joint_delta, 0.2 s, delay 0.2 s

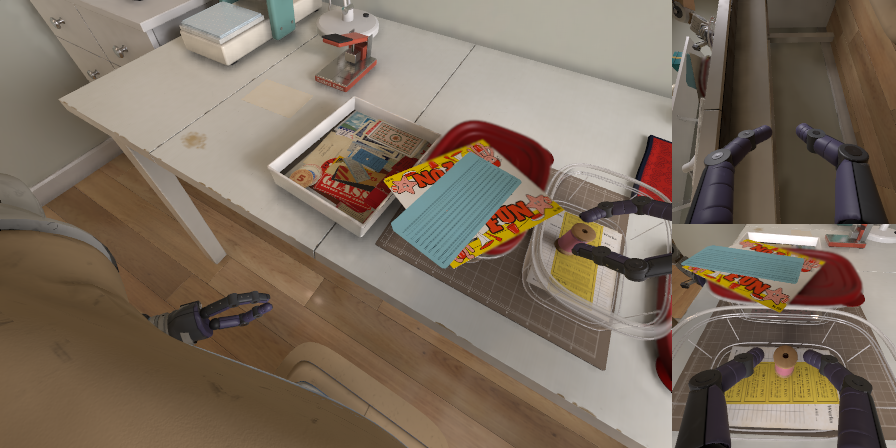R joints 82 42 -62 87 -69 27 140, 462 -127 813, 0 81 -59, 100 0 0, 43, tips 0 -30 146, 0 29 146. L joints -46 51 -34 107 29 43 20, 184 245 621, 79 -61 -9, -7 5 -100, 26, tips 0 22 146, 0 -21 146. Torso joints 288. Camera 109 39 1143, 46 30 -83, 55 -84 0

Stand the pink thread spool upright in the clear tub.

R591521491502470562544501t500499500i500501500 L503497499494498502501501i500500500 T502
